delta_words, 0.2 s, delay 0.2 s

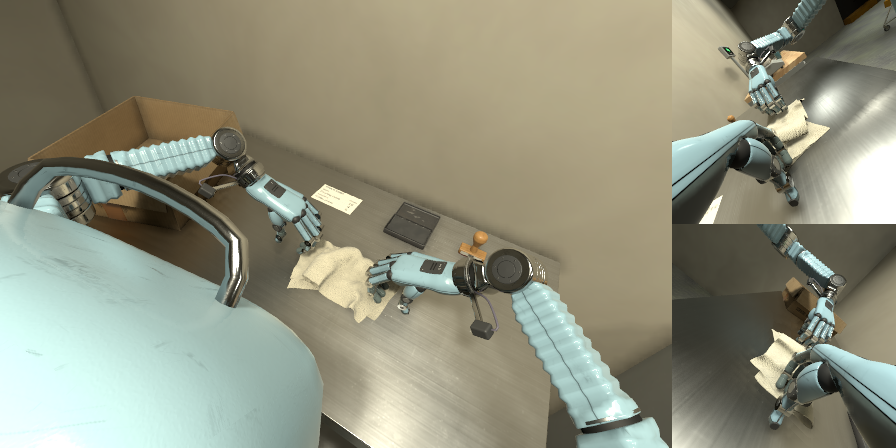R 163 543 366, 4 100 -2, -85 4 53, 39, tips 16 62 127, 25 118 127, 6 117 127, -11 118 122, -27 120 107. L -59 536 508, -5 100 1, -93 -5 35, 40, tips 16 -61 127, 25 -117 127, 7 -117 127, -11 -118 122, -28 -121 106. Camera 1462, 6 68 73, 100 -9 0

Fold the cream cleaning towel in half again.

R right 37 down 3 near 24 ccw 1 close 1t500499500i500500500m501500500r500500500l500500500 L right 5 down 4 away 9 cw 5 open 1t500500500i500500500m500500500r500500500l500500500
